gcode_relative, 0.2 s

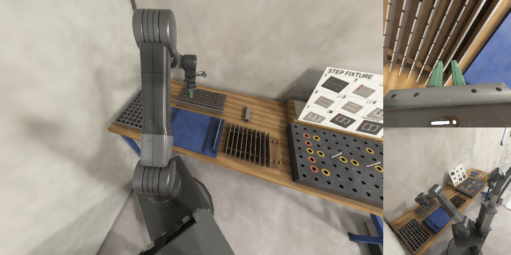R 490 -397 75, 0 1 -100, -95 30 0, 16. Base. Head -32 54. Camera -106 -40 659, 50 -30 -81, -52 -85 0

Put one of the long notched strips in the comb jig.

G91 G1 X7.4 Y-31.6 Z-0.1 A0.3 B0.1 C-8.0 S16.2
